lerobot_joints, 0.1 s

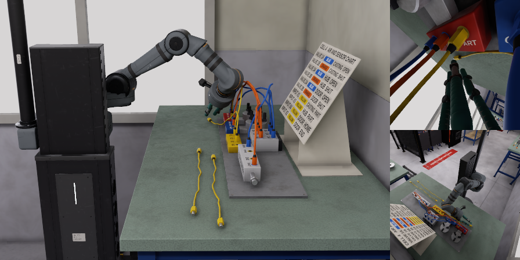R joints 63 40 48 85 14 99 -79, 262 -497 915, 76 22 -61, -59 -17 -79, 28. Torso joints 683. Base. Camera -1739 -400 1444, 96 -1 -29, -2 -100 -1
{"j1.pos": 62.7, "j2.pos": 40.0, "j3.pos": 47.8, "j4.pos": 84.6, "j5.pos": 14.2, "j6.pos": 99.0, "j7.pos": -79.4, "grip.pos": 21, "t1.pos": 682.7, "forward.pos": 0.0, "left.pos": 0.0, "turn_left.pos": 0.0}

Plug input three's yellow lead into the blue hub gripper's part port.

{"j1.pos": 62.4, "j2.pos": 39.7, "j3.pos": 49.4, "j4.pos": 84.1, "j5.pos": 14.8, "j6.pos": 98.2, "j7.pos": -80.0, "grip.pos": 22, "t1.pos": 682.6, "forward.pos": 0.0, "left.pos": 0.0, "turn_left.pos": 0.0}
